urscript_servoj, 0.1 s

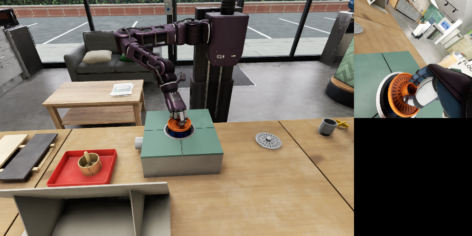R joints 87 81 -102 124 63 -45 31, 433 -260 139, 0 0 -100, 93 38 0, 24, tips 13 20 104, 19 57 105, 5 56 105, -8 36 47, -18 35 42. Torso joints 731. Base. Camera 1027 -313 567, -82 6 -57, 8 100 -1
servoj([1.5204, 1.4166, -1.7747, 2.1695, 1.0910, -0.7827, 0.5451])
rq_move(180)
set_thumb([0.013, 0.020, 0.104])
set_index([0.019, 0.057, 0.105])
set_middle([0.005, 0.056, 0.105])
set_ring([-0.008, 0.036, 0.047])
set_little([-0.018, 0.035, 0.042])
set_torso([0.731])
set_base([0.000, 0.000, 0.0000])

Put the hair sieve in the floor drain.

servoj([1.4953, 1.4055, -1.7840, 2.1600, 1.0521, -0.7634, 0.5678])
rq_move(226)
set_thumb([0.014, 0.037, 0.100])
set_index([0.018, 0.048, 0.103])
set_middle([0.005, 0.049, 0.103])
set_ring([-0.009, 0.035, 0.047])
set_base([0.000, 0.000, -0.0001])
